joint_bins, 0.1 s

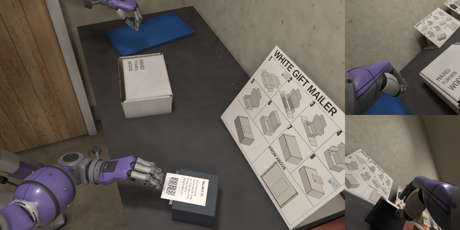R joints 40 59 -63 110 -56 -87 114, 491 -361 912, 74 -45 -50, 43 -26 87, 26, tips 15 27 124, 21 67 125, 4 67 125, -12 68 122. L joints 91 62 -78 94 65 -34 19, 614 263 974, 24 -9 -97, -90 34 -26, 0, tips 16 -50 122, 22 -54 126, 6 -48 124, -13 -51 122. Torso joints 459. Base. Camera 391 -768 1615, 23 64 -74, 94 -35 0

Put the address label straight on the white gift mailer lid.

130 126 129 122 128 132 130 69 128 128 128 128 128 128 128 128 128 128 128 128 128 128 128 128 128 128 128 0 128 128 128 128 128 128 128 128 128 128 128 128 128 128 128 128
